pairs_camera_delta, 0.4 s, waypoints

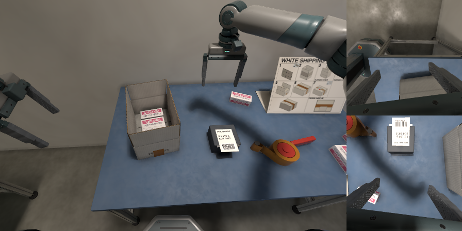R 204 -144 683, 4 70 72, -100 -3 9, 128. L -407 33 503, 20 59 78, -22 -75 62, 128. Base. Head 0 50. Camera 1455, 0 -64 -77

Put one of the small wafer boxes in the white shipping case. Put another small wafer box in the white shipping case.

R: position x=+145 y=-39 z=+101 rotation rx=+11.6 ry=+6.4 rz=+5.9 | L: position x=+0 y=+0 z=+0
